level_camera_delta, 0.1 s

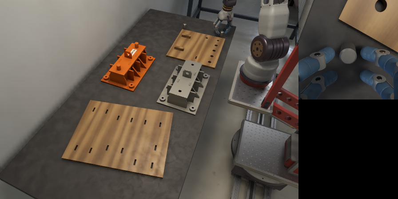R 484 806 1316, 0 100 0, -99 0 -12, 34, tips 19 -25 147, 18 25 147, -18 25 147, -18 -24 147. Base. Camera 840, 0 75 66, 100 0 0

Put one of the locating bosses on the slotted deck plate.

R500500500500500500499t500501500i500499500m500500500r500500500 B500500500
